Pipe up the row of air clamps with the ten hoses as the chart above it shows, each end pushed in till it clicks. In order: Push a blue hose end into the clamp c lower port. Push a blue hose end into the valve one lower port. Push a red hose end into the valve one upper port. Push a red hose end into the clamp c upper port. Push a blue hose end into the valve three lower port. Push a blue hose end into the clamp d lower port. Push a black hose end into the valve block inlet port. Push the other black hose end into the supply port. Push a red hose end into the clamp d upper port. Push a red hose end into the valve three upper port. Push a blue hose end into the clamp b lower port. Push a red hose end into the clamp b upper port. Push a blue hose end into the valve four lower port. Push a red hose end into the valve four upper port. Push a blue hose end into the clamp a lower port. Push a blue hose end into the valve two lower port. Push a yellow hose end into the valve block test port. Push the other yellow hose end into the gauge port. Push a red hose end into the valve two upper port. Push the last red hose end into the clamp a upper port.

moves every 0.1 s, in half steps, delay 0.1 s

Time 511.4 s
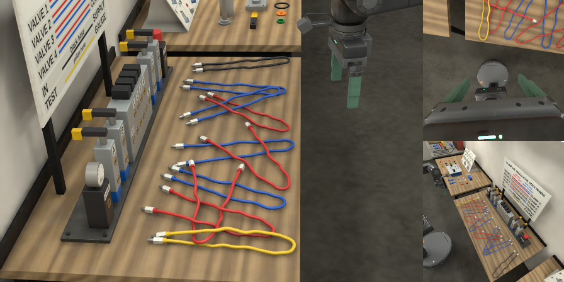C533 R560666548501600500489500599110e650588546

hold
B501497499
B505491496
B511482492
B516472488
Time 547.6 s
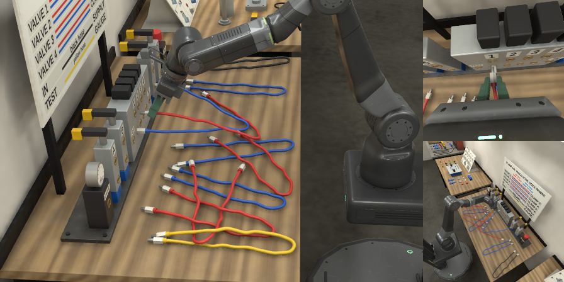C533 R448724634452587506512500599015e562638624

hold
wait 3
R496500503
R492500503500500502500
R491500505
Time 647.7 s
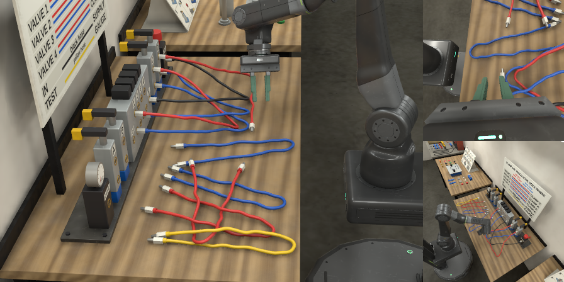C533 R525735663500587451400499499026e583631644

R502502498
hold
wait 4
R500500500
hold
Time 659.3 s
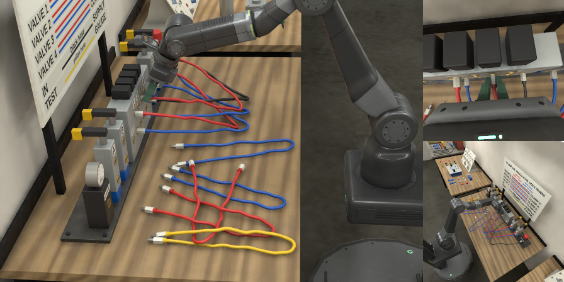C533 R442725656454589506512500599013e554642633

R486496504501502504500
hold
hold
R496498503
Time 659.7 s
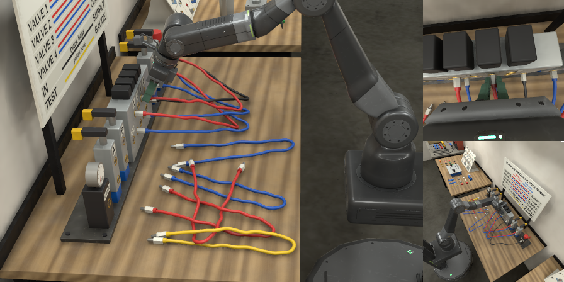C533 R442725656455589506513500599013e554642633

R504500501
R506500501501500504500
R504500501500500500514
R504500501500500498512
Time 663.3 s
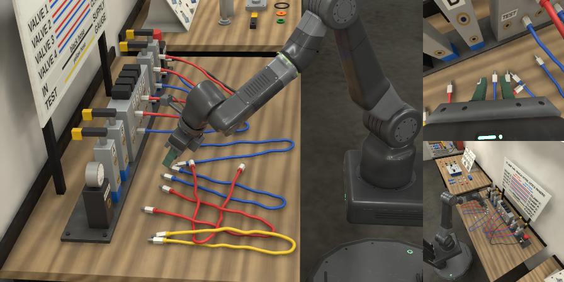C533 R460741600455587522544500590029e561641607

R501550504500510502500
R502538502
R502524502500502500500
R504512501
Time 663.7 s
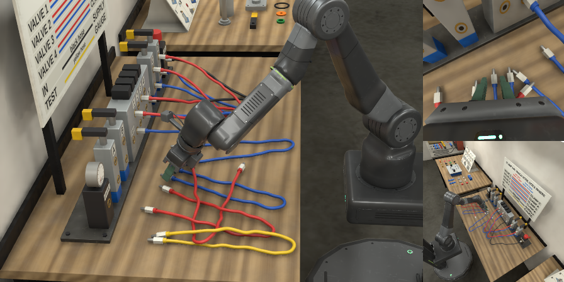C533 R459753601457586525550500586029e554646604

hold
hold
R500498502500500500471
hold
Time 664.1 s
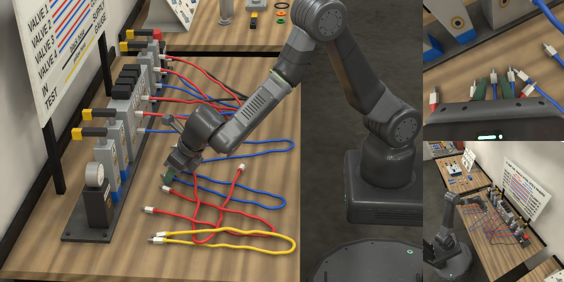C533 R460754601457587525551500586029e554646604

hold
hold
hold
hold
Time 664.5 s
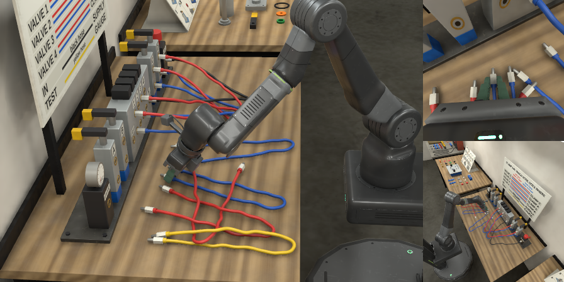C533 R459754601457587526551500586015e554646604

R504496499
R502486500
R502472502
R500458502
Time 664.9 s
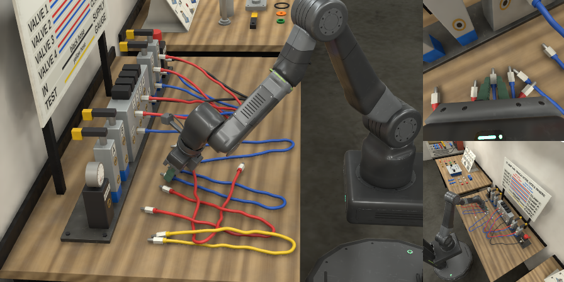C533 R459752600457587525551500586015e554646604

R500450502
R500458500
R502470500
R502484500
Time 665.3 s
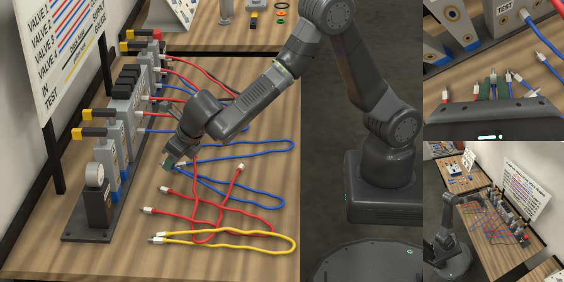C533 R459744600457587525551500586015e558643605

R500492502
R500496502
hold
hold
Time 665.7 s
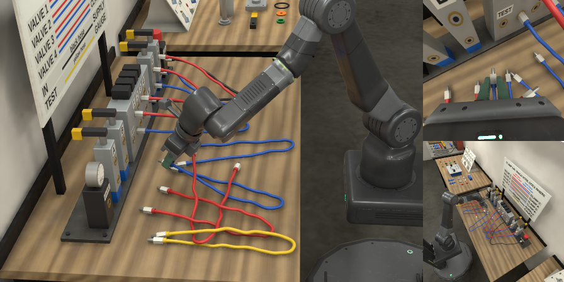C533 R459742600457587526551500586015e559642606

hold
R498496502500494500500
R492492501500486500500
R484486502498478500500
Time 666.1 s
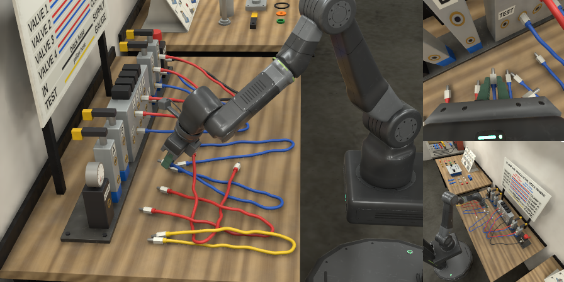C533 R458742600456587524546500589015e559642606

R478482503498472498500
R472478502500466498500
R468478500500462498500
R462484499500466498500
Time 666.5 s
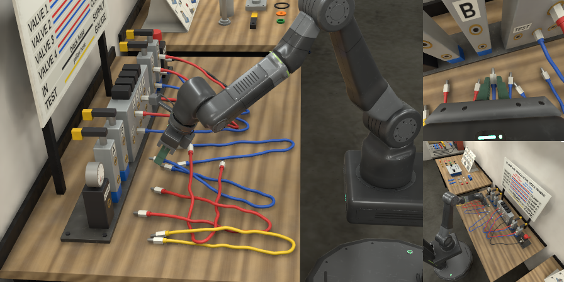C533 R452738600453587512524500597015e559642609

R458494502500476500500
R466502503500488500500
R478506505
R489502506500498500500
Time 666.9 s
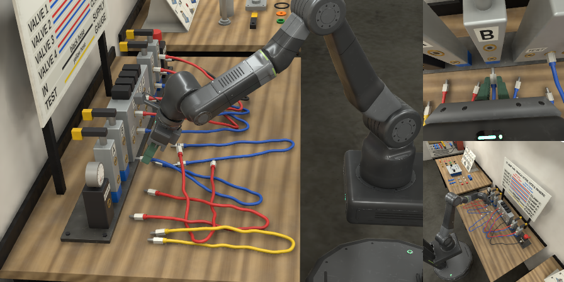C533 R444738600452587507513499599015e554645610

R496500503
hold
hold
hold
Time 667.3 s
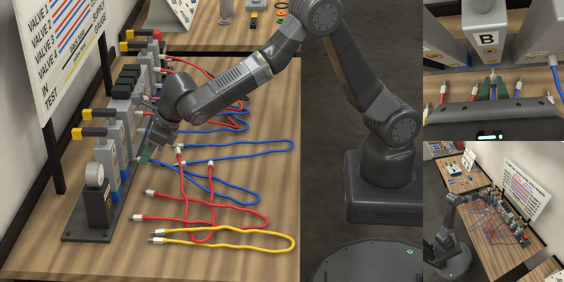C533 R444739601452587506512500599015e553645610

hold
R496496501498500498500
R492492501497500496500
R490492503499500496500
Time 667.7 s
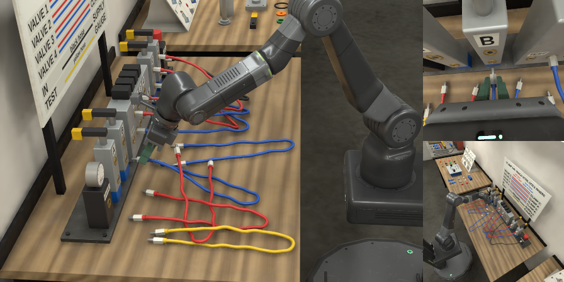C533 R443738601453588505512500599015e552646610

R492492503499500496500
R490498501
R488502502
R486502504
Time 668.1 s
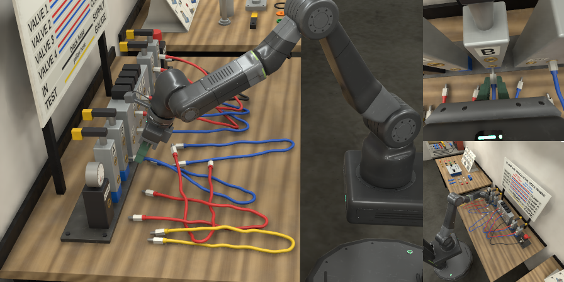C533 R440738601455589505512500599015e550647609

R486496504
R482496504
R476496505
R478496505
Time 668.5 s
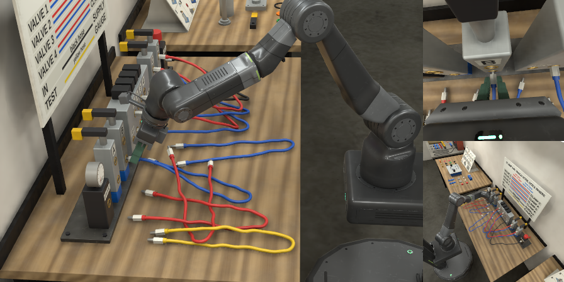C533 R437738601456590505512500599015e547649609

R480494505
hold
hold
hold
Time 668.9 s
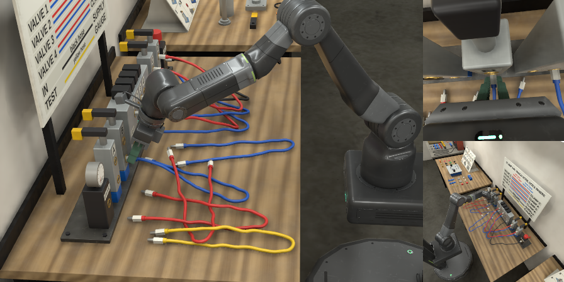C533 R436738602457590505512500599015e546650609

R498496502
R506498503
hold
R506498503500500502514
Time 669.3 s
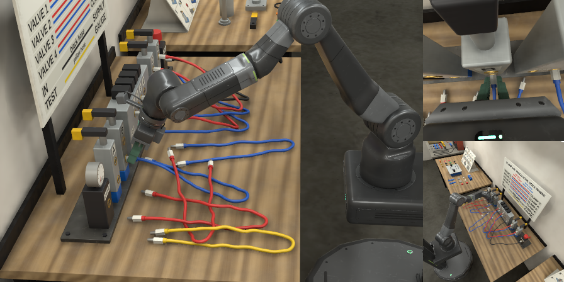C533 R436738602455589505512501599015e547649609

R506498503500502500510
hold
hold
R504494501
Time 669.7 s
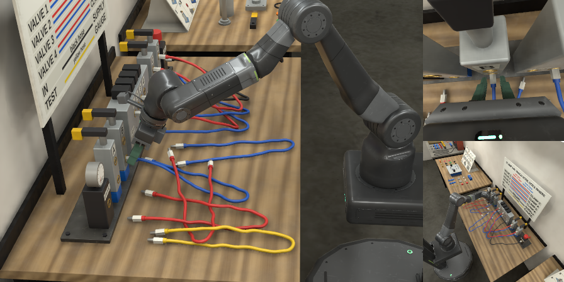C533 R436738602454589505513501599027e547649609

R508488501
R514478498
R520462497500502500500
R526446497500508500500
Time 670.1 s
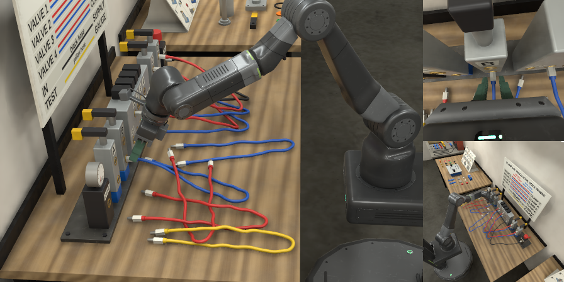C533 R439734601455589506513500599025e550647610

R531434502500526500504
R537432507500546502500
R540442513502558502500
R541456517502566502500
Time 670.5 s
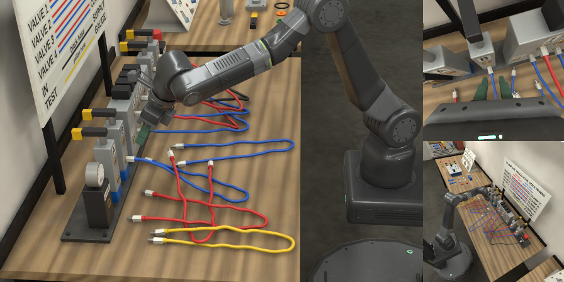C533 R446720603457589519541500591029e558642609

R541476517502568502497
R541492517502568502500
R540506515502566502500
R538516515502562500500
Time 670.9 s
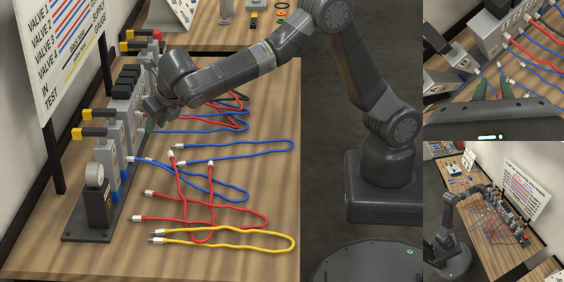C533 R454718606471588538580500560029e557643606

R534520512502552500500
R528518510500542500500
R519514508500528500500
R513508504500518500500
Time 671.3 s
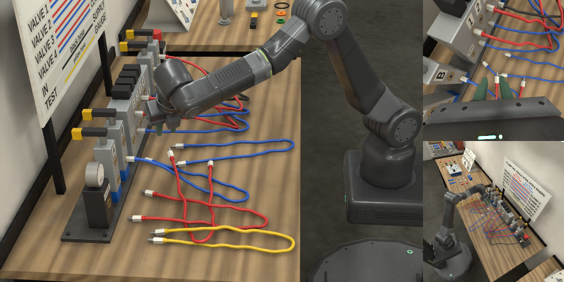C533 R460722608485587546595500532026e554646604

R508504503500510500500
hold
hold
hold
hold
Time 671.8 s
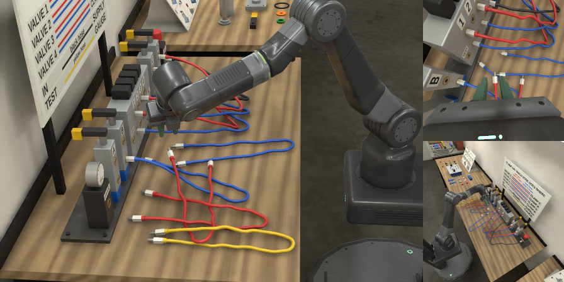C533 R461723608487587547596500528026e554646604

R500510500502502502500
R500524500506502503500
R504544501510502503500
R507558505512504502500
R505564505510504503500
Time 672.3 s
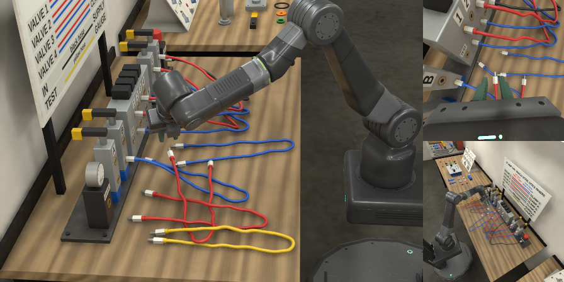C533 R461730608486584552597500526026e551649601

R503560506506504503500
R503542504504502501500
R504526503
R504512501
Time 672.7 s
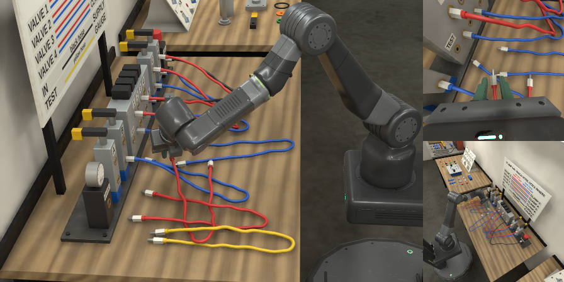C533 R461741609487581557597499524026e547653599

R502504502
hold
R502498502500500500474
R502498502
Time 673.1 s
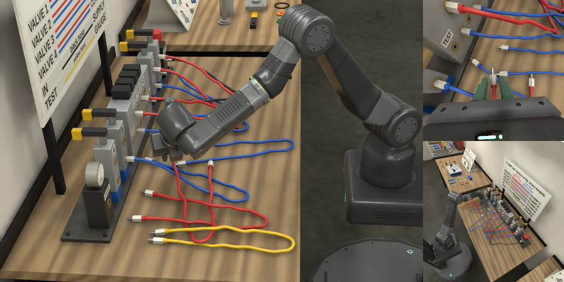C533 R461743609487581557597499524026e547653599

hold
hold
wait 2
R502496502
R502486500
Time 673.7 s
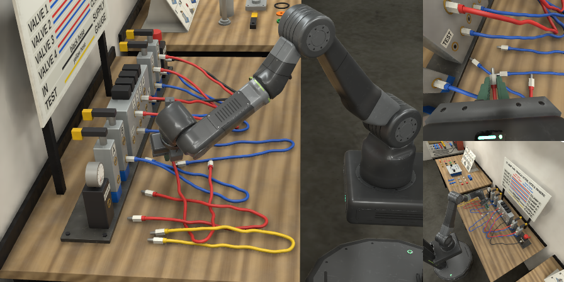C533 R461743609487581557597499524014e547653599

R500474500
R500460500
R502452500
R502460500
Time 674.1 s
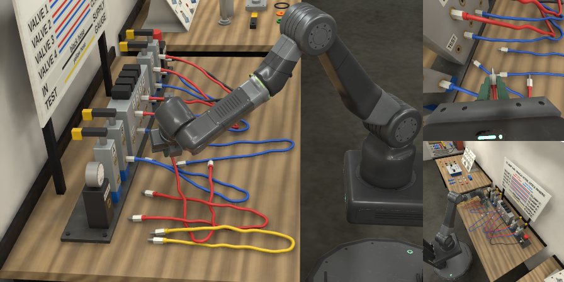C533 R461737609487581557597499524014e549651600

R502474500
R500486502
R500490502
hold
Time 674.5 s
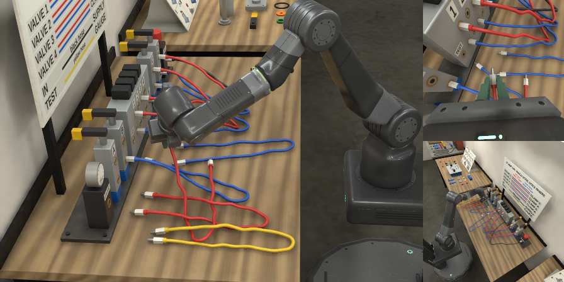C533 R461732608487581557597499524014e550650600

hold
hold
hold
hold
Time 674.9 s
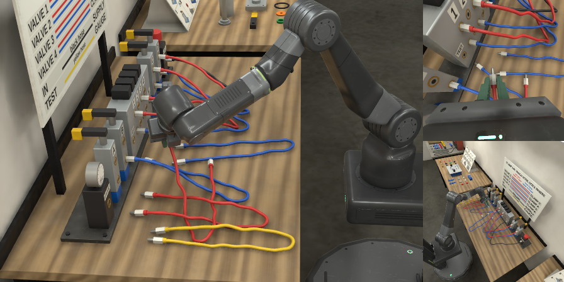C533 R461732608487581557597499524014e550650600

R503498504
hold
hold
hold
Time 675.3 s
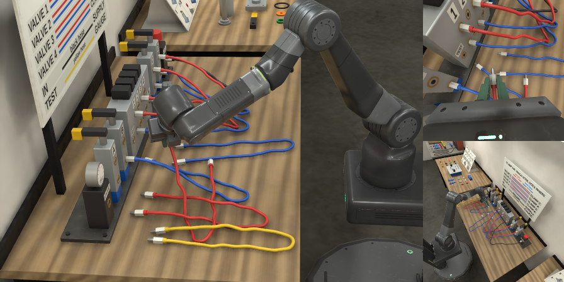C533 R461732609487581557597499524014e550650600

R500496500498494500500
R498494498498488500500
R494492499496478501500
R490492497496470499500
R487490494494462499500
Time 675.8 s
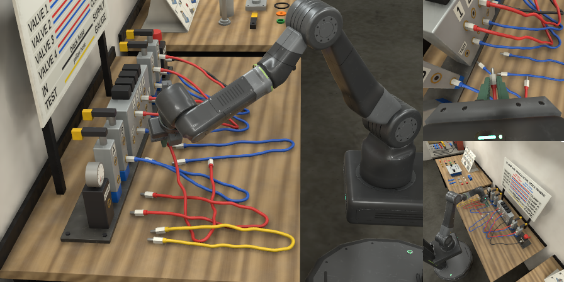C533 R459731608480582553594500535014e553648602

R485488490494456499500
R485486490494452497500
R485484490494450497500
R487484490493448495500
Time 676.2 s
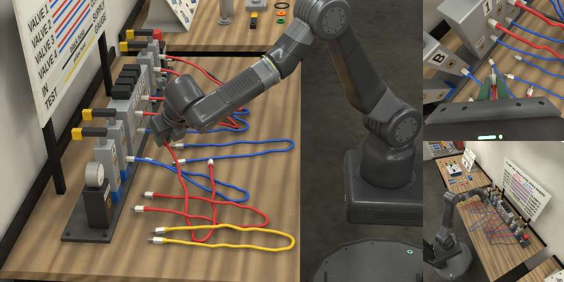C533 R456729606467585541577500564014e558643605

R487482490495448495500
R487484490495448495500
R487484490495448495500
R487486490495450495500
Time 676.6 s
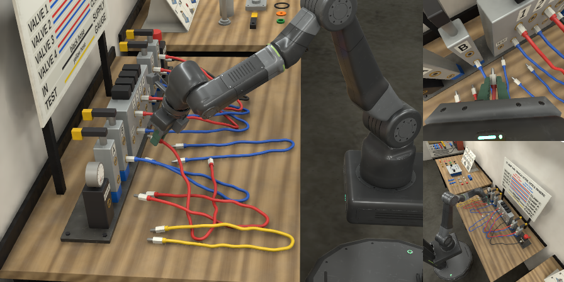C533 R452726603457588523547500588014e561641609

R485488490497454494500
R475494495499462494500
R467500498499470496500
R470502500500482498500
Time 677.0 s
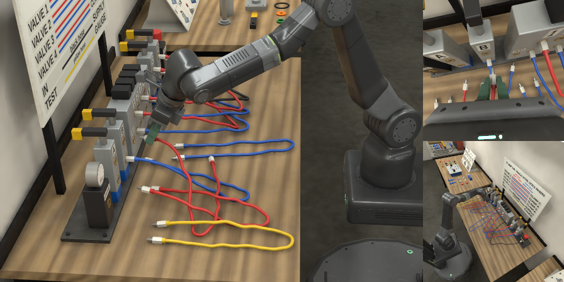C533 R447724601457590508518500598014e558642611

R478502503
R488500502
hold
hold
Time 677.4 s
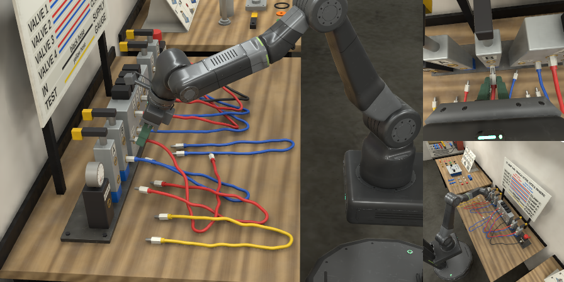C533 R443725601457590506513500599014e556643611

hold
R496498501
R492498501
R492500501
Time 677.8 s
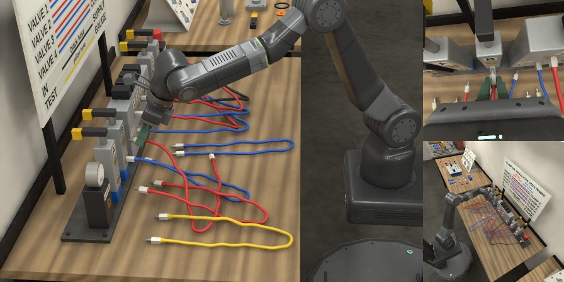C533 R442725601457590506513500599014e555644611

R494500501498498502500
R492500501
R492500501
R490502503
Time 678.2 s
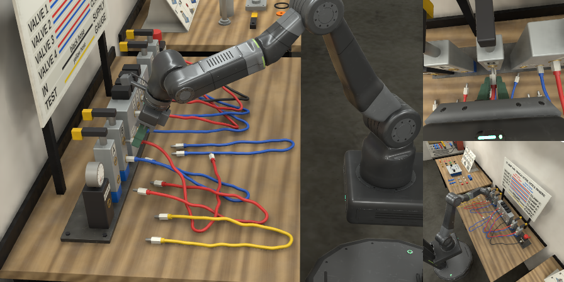C533 R440726601456590505512501599014e553645611

R490502503
R491500505
R489500506
hold
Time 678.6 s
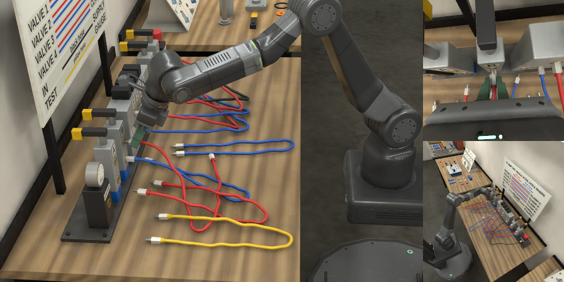C533 R439726601457590505512501599014e552646610

hold
R498500502
R514498498
R516494498
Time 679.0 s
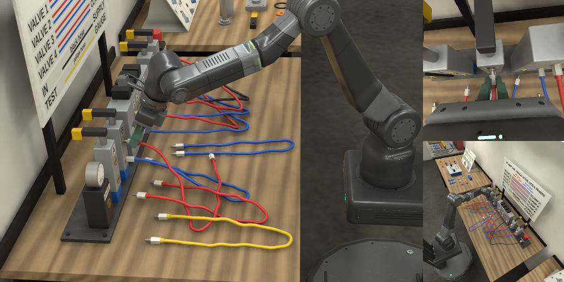C533 R439726601455589505512501599013e553645611

hold
R500496502
R494498503
R494498503
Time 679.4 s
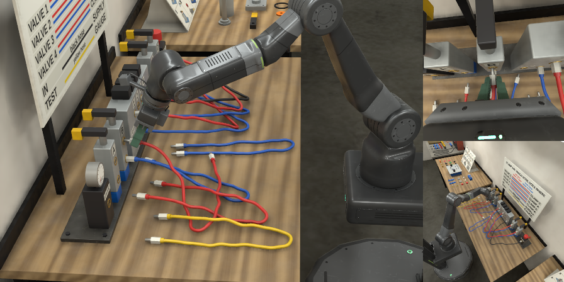C533 R439726601456590505512501599013e553645611

R494498503
hold
hold
hold
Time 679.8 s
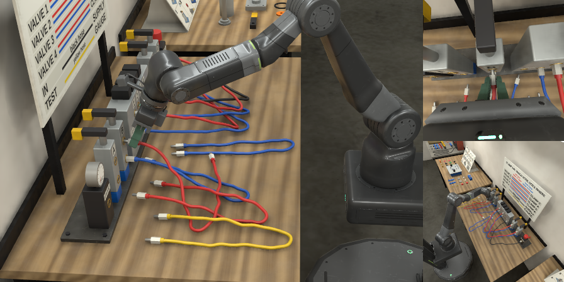C533 R438726601456590505512500599013e552646611

hold
hold
R494494501
R488492502
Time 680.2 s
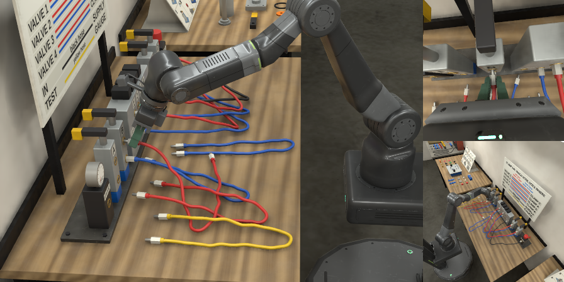C533 R438726601456590505512500599013e552646611

R480492505500500502500
R476492505
R474490505
R473492506
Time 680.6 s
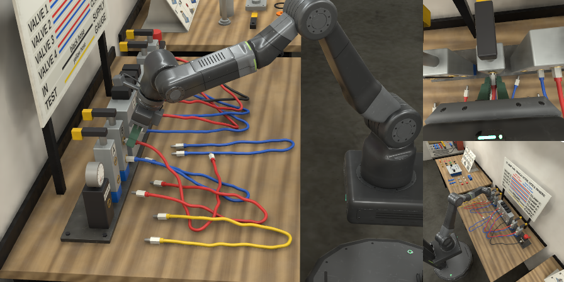C533 R436725601458591505512500599013e549648610

hold
R484494504
hold
hold
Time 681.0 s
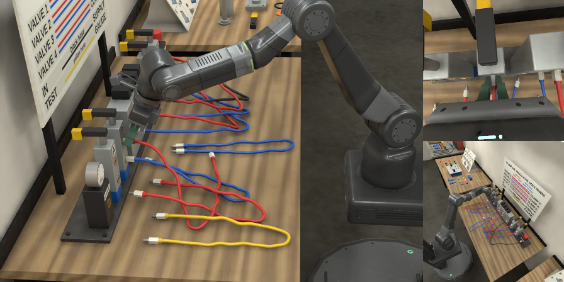C533 R435725602458591505512500599013e548648610

hold
R494496503
R504498501
R506498501
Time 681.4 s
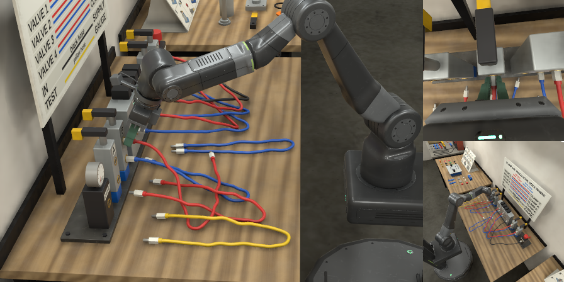C533 R435725602456590505512500599013e549648610

R504498501500500502514
R505498503500500500512
hold
hold
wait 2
